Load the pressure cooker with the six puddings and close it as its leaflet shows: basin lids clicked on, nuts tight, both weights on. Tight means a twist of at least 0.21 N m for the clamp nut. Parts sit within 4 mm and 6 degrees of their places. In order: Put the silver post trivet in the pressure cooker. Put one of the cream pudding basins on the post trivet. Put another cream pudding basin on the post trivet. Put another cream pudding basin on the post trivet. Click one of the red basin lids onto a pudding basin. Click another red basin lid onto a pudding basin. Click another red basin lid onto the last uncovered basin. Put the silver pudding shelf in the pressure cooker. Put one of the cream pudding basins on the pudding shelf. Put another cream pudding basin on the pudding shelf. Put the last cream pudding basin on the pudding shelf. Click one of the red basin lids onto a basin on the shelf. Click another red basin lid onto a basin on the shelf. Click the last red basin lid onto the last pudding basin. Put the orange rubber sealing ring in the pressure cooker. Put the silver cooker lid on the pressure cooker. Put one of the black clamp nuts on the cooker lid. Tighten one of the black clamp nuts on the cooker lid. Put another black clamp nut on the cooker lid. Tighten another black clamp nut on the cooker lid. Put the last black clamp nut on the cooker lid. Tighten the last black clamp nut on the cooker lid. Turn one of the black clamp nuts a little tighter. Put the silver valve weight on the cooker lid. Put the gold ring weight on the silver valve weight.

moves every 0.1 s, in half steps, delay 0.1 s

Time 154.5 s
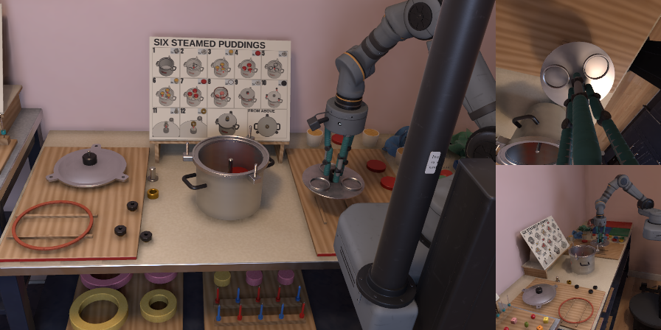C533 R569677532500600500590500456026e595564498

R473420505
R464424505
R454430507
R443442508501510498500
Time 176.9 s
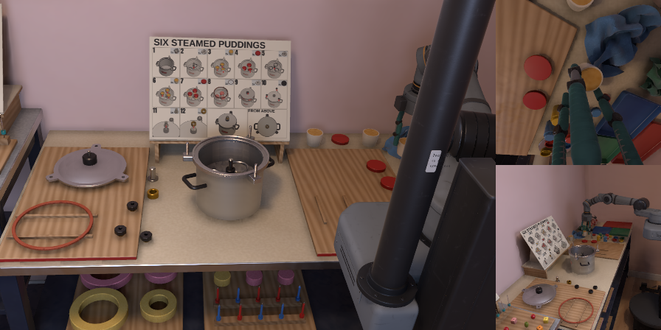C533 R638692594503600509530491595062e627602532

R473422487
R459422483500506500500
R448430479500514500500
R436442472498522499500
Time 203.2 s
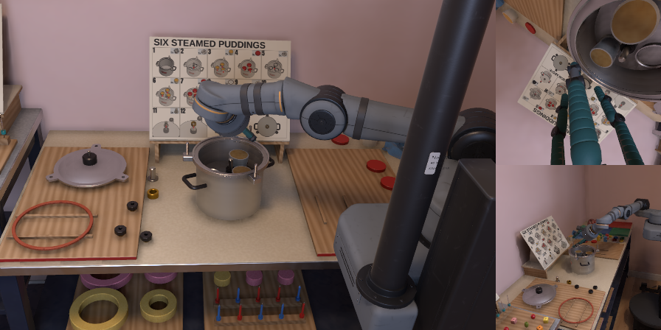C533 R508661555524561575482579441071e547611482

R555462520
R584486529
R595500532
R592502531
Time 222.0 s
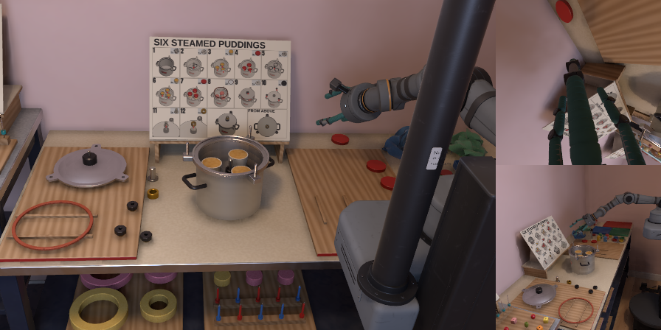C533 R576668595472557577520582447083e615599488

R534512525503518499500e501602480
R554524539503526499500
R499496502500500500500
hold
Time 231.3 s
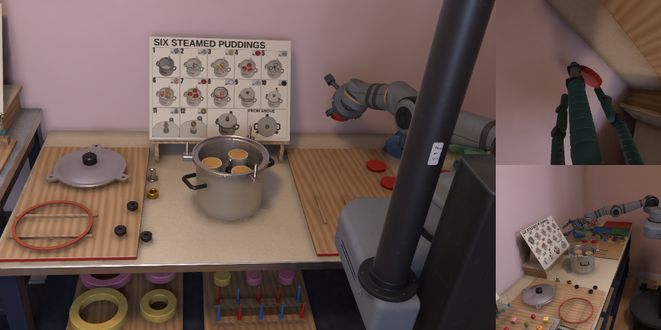C533 R589676625508554584495584446070e607625511

R466438470
R464440469
R460444468
R455450465
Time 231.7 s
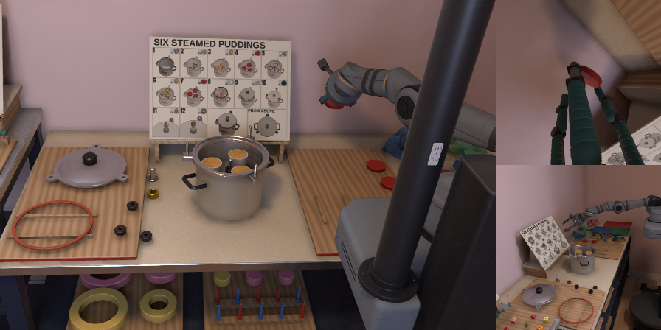C533 R581663618508554584495584446070e603616505

R451456463500502500500
R446464461500504500500
R443468462500506500500
R437474461
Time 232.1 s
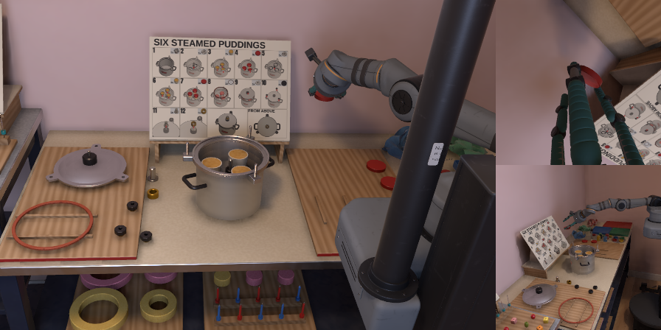C533 R570654610509554584494584446070e597609500

R435478460500504500500
R436482458500506500500e454480489
R436486458500506500500
R440488458498506499500
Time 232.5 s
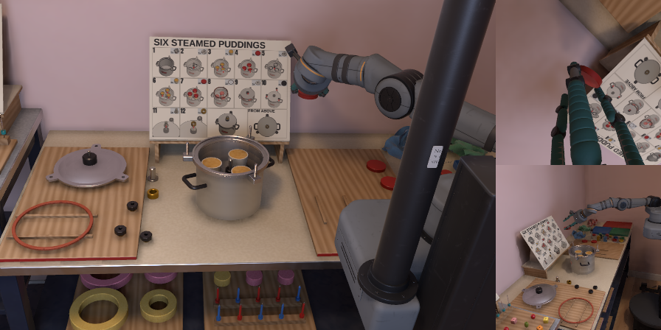C533 R556649601512554583492584447070e588606496

R442488454
R443492453501504498500
R443494453
R445496449500502500500
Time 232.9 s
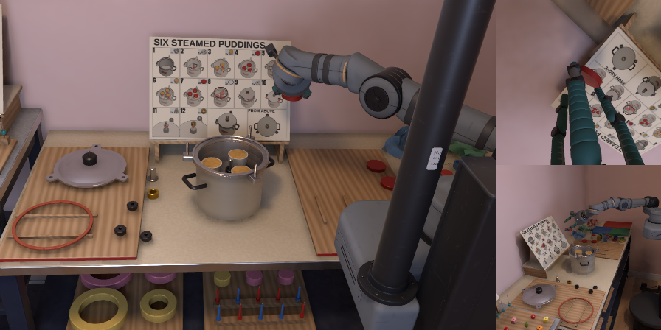C533 R543647591514554583491584447070e579604493

R446500445
R446502441
R449504440
R451508441
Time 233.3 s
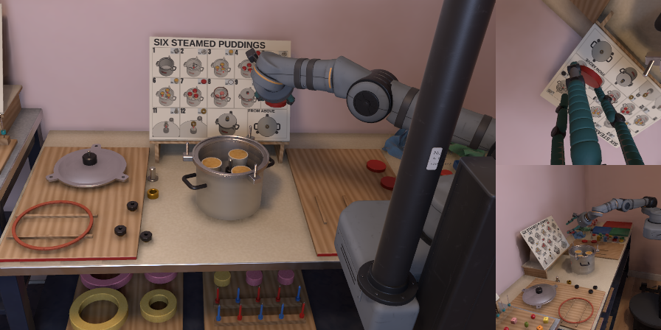C533 R531647579514554583490584447070e571604487

R454508443
R452508444
R450510443
R450510443
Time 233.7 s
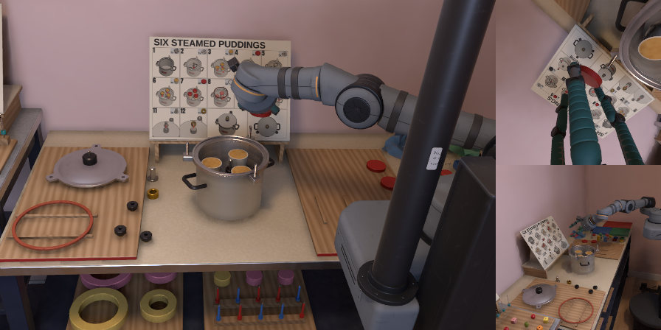C533 R520648566515554583490584447070e564605481

R452510444
R457520451
R465532461
R480540477e483538490
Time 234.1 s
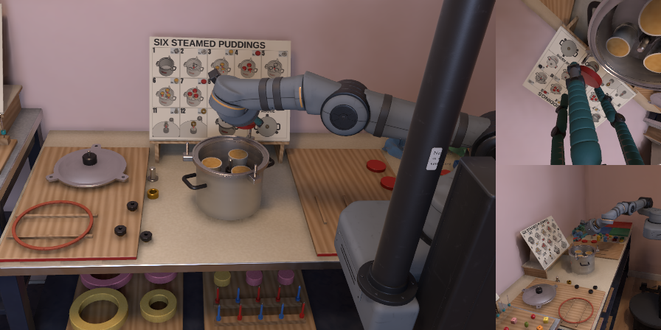C533 R509652554515554583490584447070e555606477

R495542493
R502536501
R500524500
R500514500
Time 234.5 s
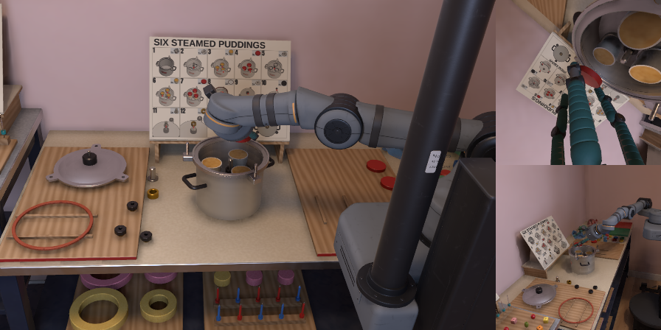C533 R508661552515554583490584447070e553613476

hold
R500500500
hold
R500502500
R497516501
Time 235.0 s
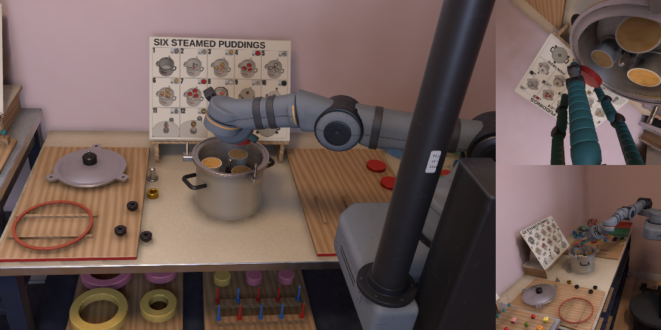C533 R508662552515554583490584447070e553614476

R497530501
R497538501
R499536502
R502530501
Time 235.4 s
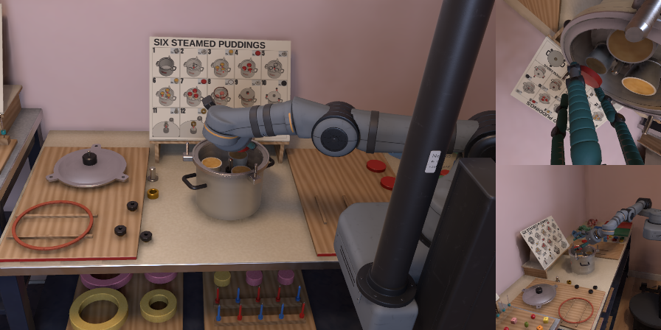C533 R507668553515554583490584447070e552618476

R500522500
R500514500
hold
hold
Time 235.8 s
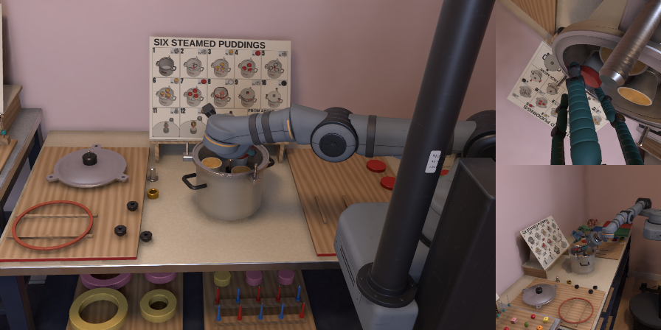C533 R508672553515554583490584447070e552621476

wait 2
R498502499
R498504499
R500506500
hold
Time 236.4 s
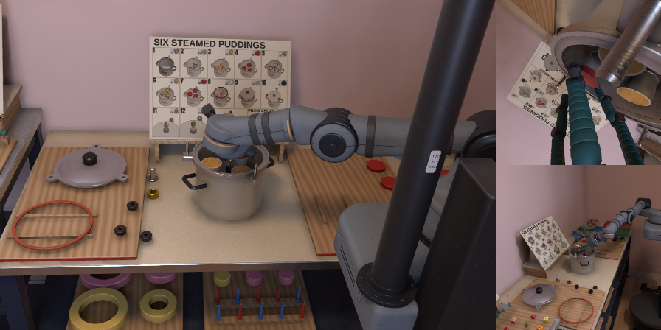C533 R507673553515554583490584447070e552621476

R502504501
R500506500
R500506500
R499504502
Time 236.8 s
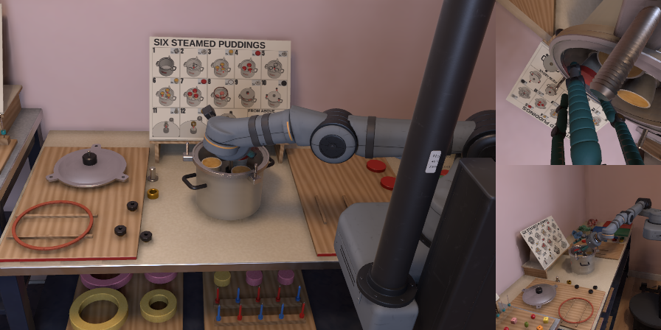C533 R507674553515554583490584447070e552622477

R499504502
R500504500
R500504500
R498504499
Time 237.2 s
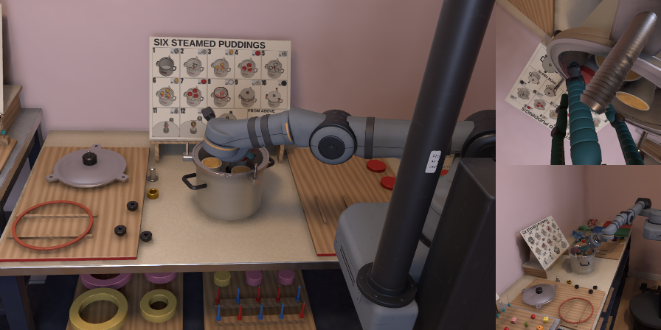C533 R507675553515554583490584447070e552623477

R498504499
R501506498
R501506498
R499508497
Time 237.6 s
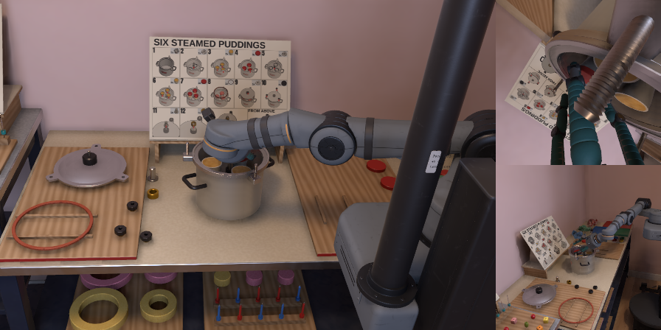C533 R507675553515554583490584447070e552623477

R498510499
R498500499
hold
hold
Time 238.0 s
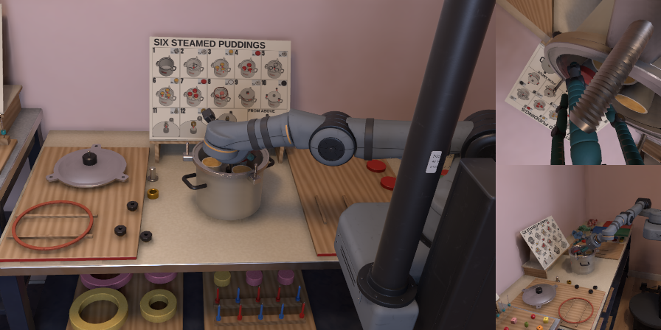C533 R507676553515554583490584447070e552623477

hold
hold
hold
R501498498
R501494498
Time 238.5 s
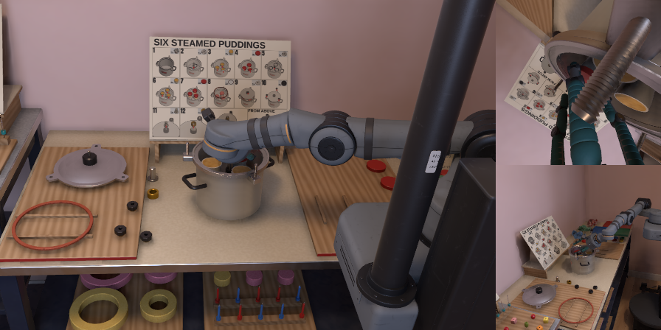C533 R507675553515554583490584447070e552623477

hold
hold
hold
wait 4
R500502500
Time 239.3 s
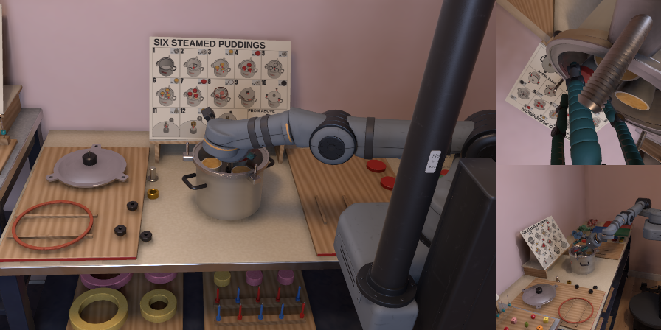C533 R507675553515554583490584447070e552623477

R502506501
hold
R503502499
R504502497
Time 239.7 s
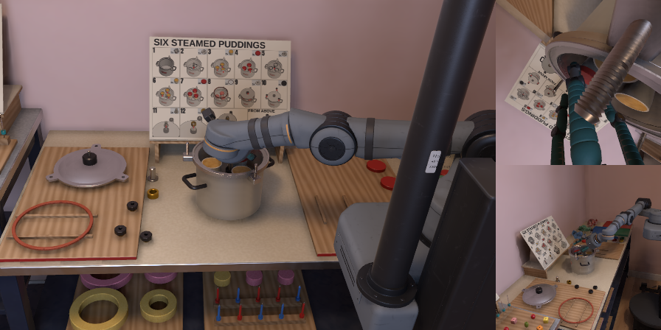C533 R507675553515554583490584447070e552623477

R504502497
hold
hold
R503502499
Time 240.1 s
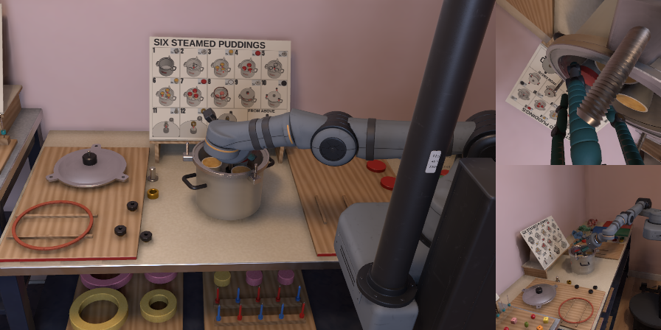C533 R508675552515554583490584447070e553623476

hold
R503502499
R503502499
hold
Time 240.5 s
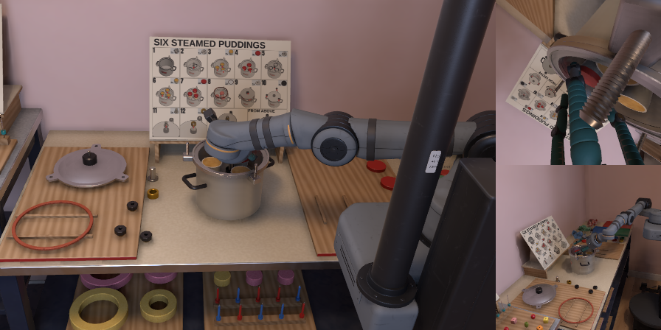C533 R508675552515554583490584447070e553623476

R501502498
hold
hold
R501502498498500499514
R501502498498500499506
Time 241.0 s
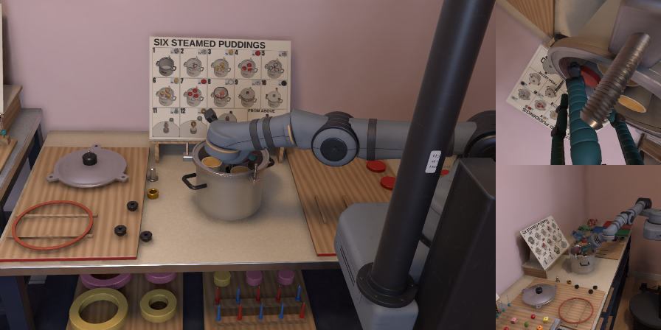C533 R508675552515554583490584447070e553623476

hold
hold
R499498502
hold
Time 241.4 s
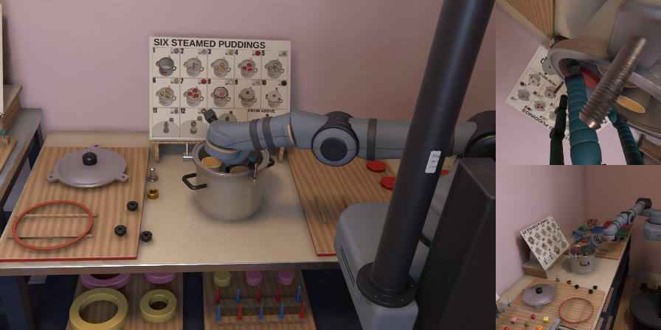C533 R508676552515554583490584447076e553623476

hold
hold
R501488498
R501478498
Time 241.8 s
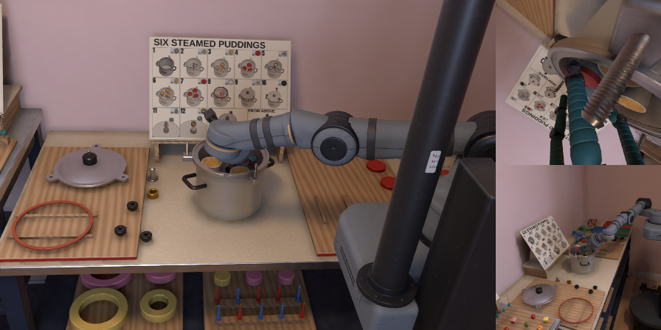C533 R508675552515554583491584446076e553623476

R501466498
R500462500
R497458501
R500462500
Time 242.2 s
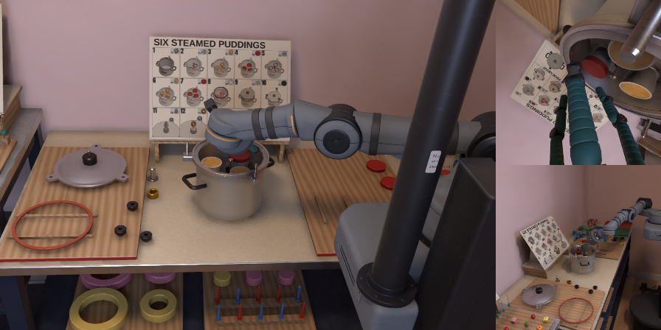C533 R508668552515554583490584446076e554619476

R502476501
hold
hold
hold
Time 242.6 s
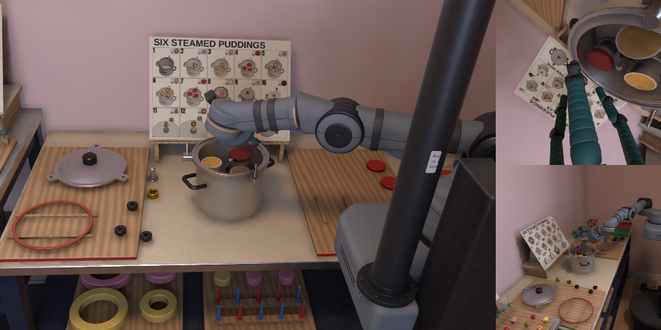C533 R509663552515554583490584446076e554615476

R500482500
R500464500
R504456502
R508458506498498499509
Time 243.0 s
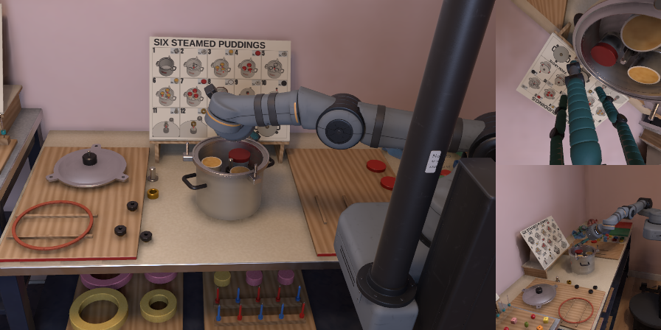C533 R509658552515554583490584446076e554613475

R516470512491492496500
R526484519483484494500
R533494525478480494500
R537498524477478493500
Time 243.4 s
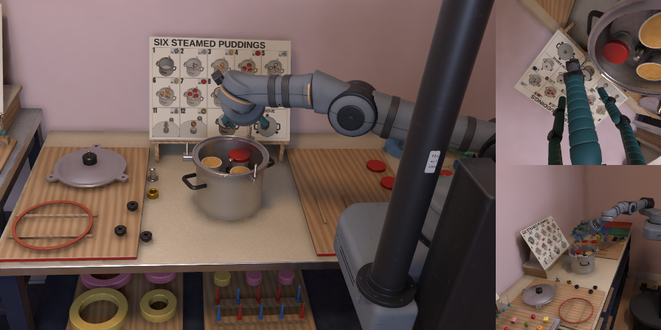C533 R513653555510561579498579439085e559606477

R536500526476478491500
R535500528475478492500
R537502529475478492500
R541502526475478492500
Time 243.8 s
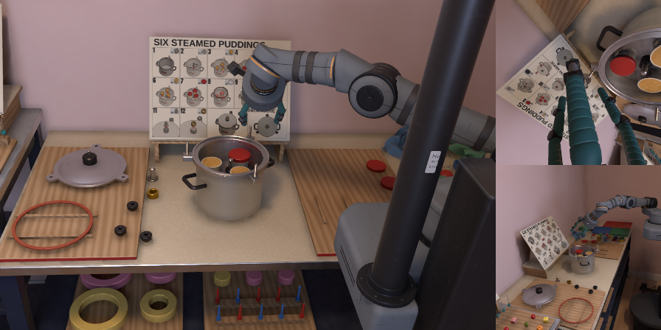C533 R521653561502574567514566426085e570598482

R540502523477478493500
R541502522477478493500
R540504519475478492500
R541506517475478492500
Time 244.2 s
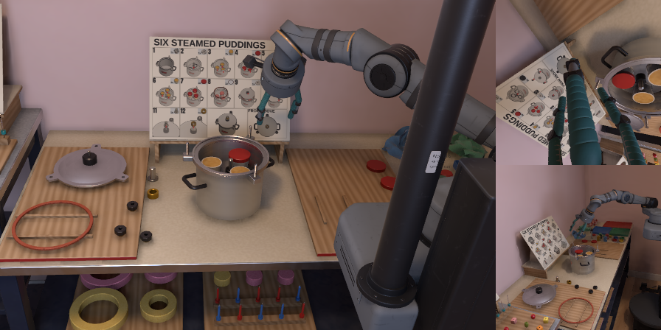C533 R530653566497585552531551419085e578591489

R543508516478480494500
R549510514483484494500
R563514512485486495500
R568518511485486495500
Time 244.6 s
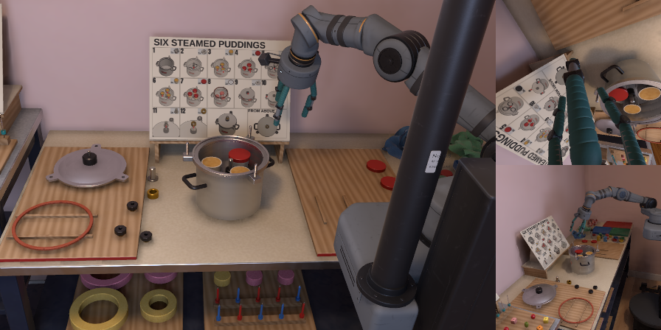C533 R540655569495592538545536418085e584586498

R547512509
R514504502
hold
hold
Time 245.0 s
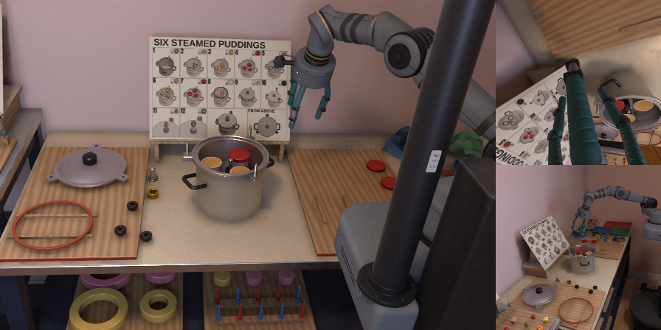C533 R548658570494594532549531419085e590585501

R535512501493494497500
R571524505485488495500
R585530508482486496500
R583532507485486495500
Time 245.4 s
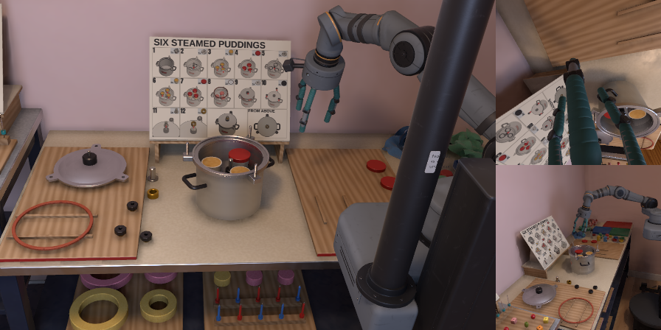C533 R558661571495597525555524420085e593585503

R581532506485486495500
R582530504485486495500e540514528
R585530503483486494500
R585530503483486494500
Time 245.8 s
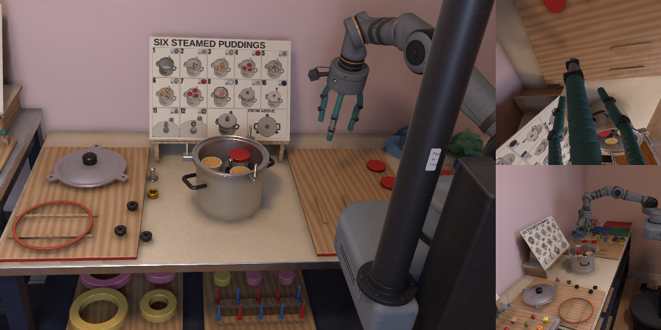C533 R576668572497599513564512425085e603586508

R581534501485486495500
R579536498486486493500
R579538498491490496500
R578540500496496498500
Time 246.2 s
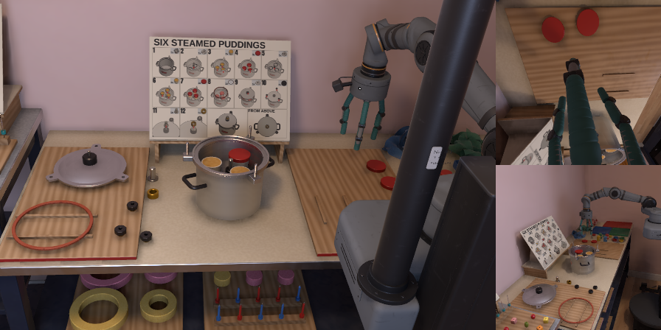C533 R594675571500600501573501431085e610589515

R578544500
R572546499e543528494
R566544496
R555540496
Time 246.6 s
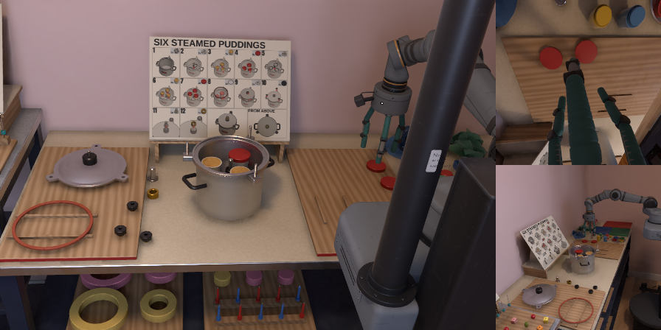C533 R611686571500600500573500432085e620594515

R537542498
R518546500
R506538501
R502526501
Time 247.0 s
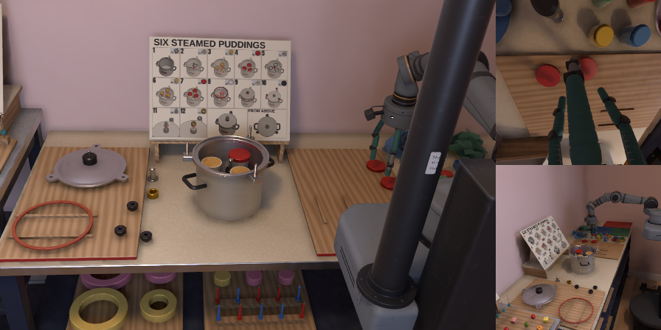C533 R618695570500600500573500432085e625599515

R500514500
hold
hold
hold
R499510497
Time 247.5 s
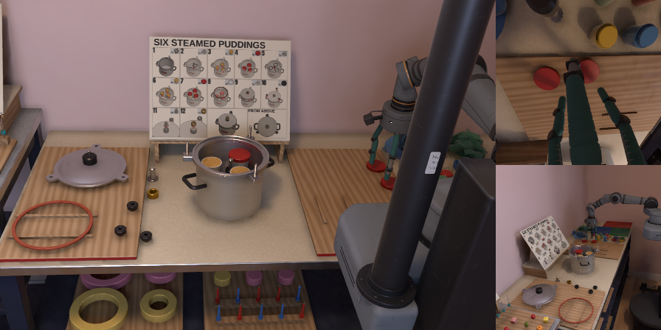C533 R618698570500600501573500432085e625601516

R496522494500500500494
R495528496
R498528499
R499524502
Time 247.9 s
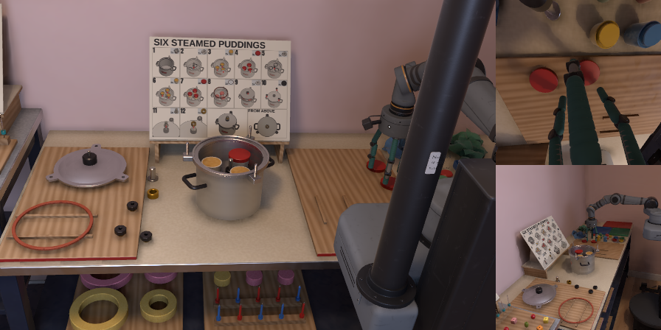C533 R617702570500600500573500432079e624604516

R500518500
R500508500
hold
hold
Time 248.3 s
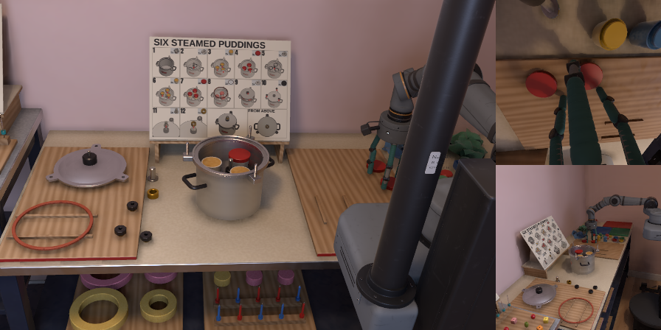C533 R617706570500600501573500432079e624606516

hold
R498502499
R498504499
R500506500
R502506501
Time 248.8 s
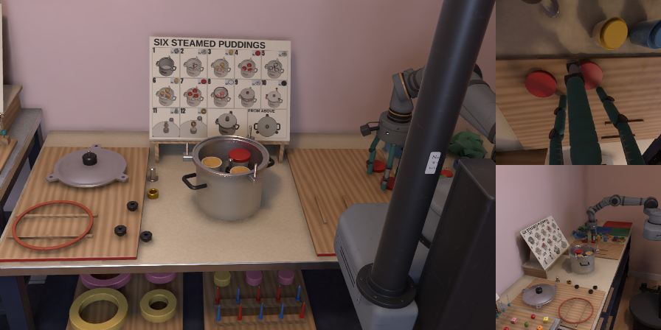C533 R617706569500600501573500432079e624606516

hold
R500502500
R498504499
R498506499
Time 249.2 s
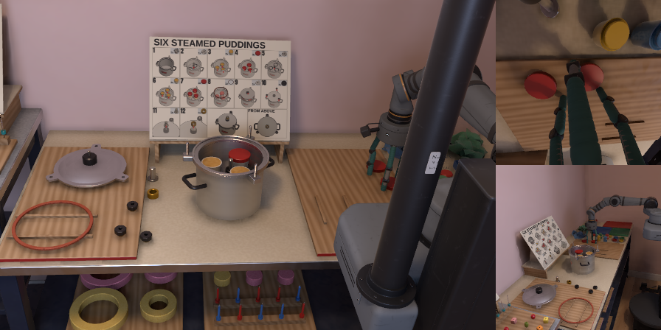C533 R617707570500600501573500432079e624607517

R500500500
hold
hold
hold
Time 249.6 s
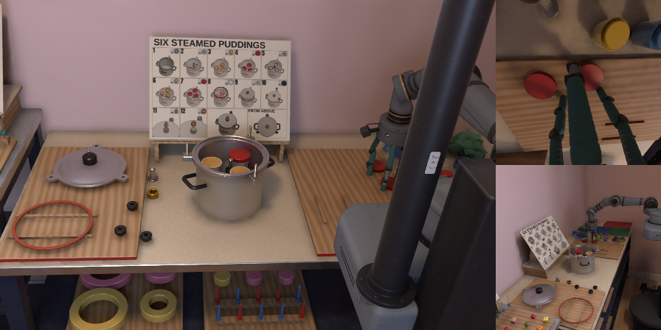C533 R617707570500600500573500432079e624607517

hold
hold
R500500500500500500488
hold
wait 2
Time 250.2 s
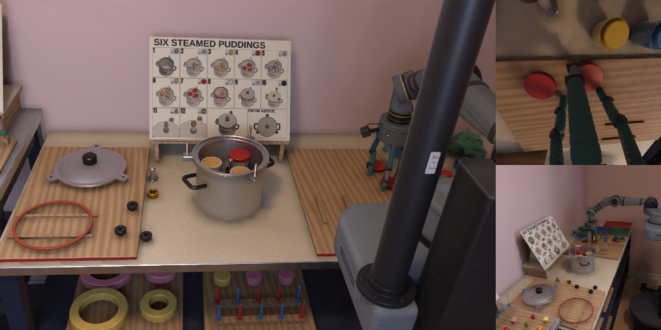C533 R617707569500600500573500432075e624607517

R499502502
hold
hold
R500486500
R500468500
